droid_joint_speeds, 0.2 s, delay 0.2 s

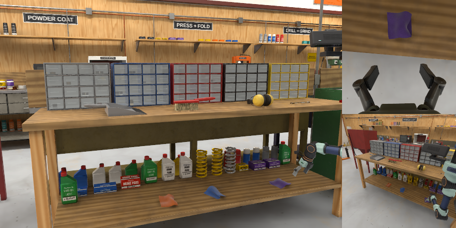R joints 52 -16 103 -5 -64 13, 187 -268 427, 17 -35 -92, -89 -45 0, 96. Torso joints 6. Base. Camera 1024 1516 1132, 3 -99 -15, -100 -3 -1

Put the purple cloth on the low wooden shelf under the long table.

[0.00, -0.02, 0.02, 0.00, 0.00, 0.00, 0.00, 0.000, 0.000, 0.000, 0.00]
